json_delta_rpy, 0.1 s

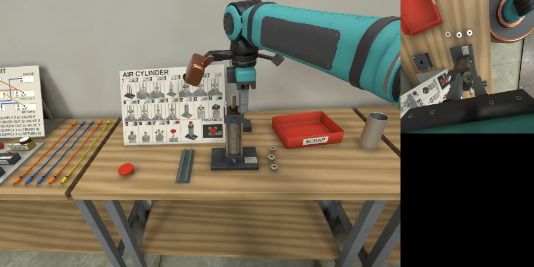R 551 118 227, 0 0 -100, -98 21 0, 23. Base. Camera -18 317 539, 83 -10 -56, -17 -98 -9

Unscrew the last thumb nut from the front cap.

{"arm": {"position": {"x": -0.3, "y": 0.6, "z": 0.0}, "rotation": {"roll": 0.1, "pitch": 0.0, "yaw": -11.7}, "grip": 0.34}}
